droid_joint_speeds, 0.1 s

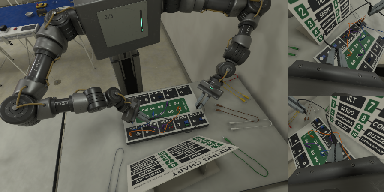R joints 75 35 -103 126 -27 -41 -83, 464 -41 166, 43 59 -69, 81 -59 -1, 2. L joints 81 62 -109 115 -24 1 -109, 492 231 164, 27 -66 -70, -91 -42 4, 11. Torso joints 795. Base. Camera 774 -129 831, -55 15 -82, 36 93 -6

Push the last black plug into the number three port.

[-0.12, -0.12, 0.05, -0.05, 0.16, -0.12, -0.13, 1.00, -0.07, 0.11, -0.03, -0.23, -0.03, 0.23, -0.27, 1.00, 0.000, 0.000, 0.000, 0.00]
